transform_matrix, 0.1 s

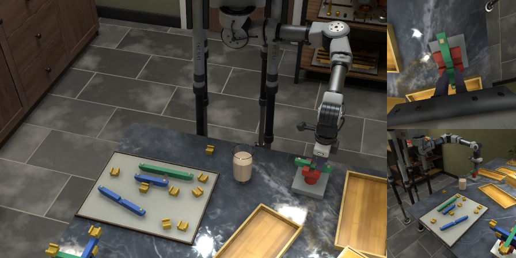R 705 273 111, 0 0 -100, -94 34 0, 15. Base. Camera 1881 -45 1358, -73 -6 -68, -5 100 -4
matrix: -0.344 -0.939 0.000 0.705 -0.939 0.344 0.001 0.273 -0.001 0.000 -1.000 0.111; gripper: 0.015
base: 0.000 0.000 0.000

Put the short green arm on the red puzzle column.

matrix: -0.344 -0.939 0.001 0.705 -0.939 0.344 0.000 0.273 0.000 -0.001 -1.000 0.111; gripper: 0.030
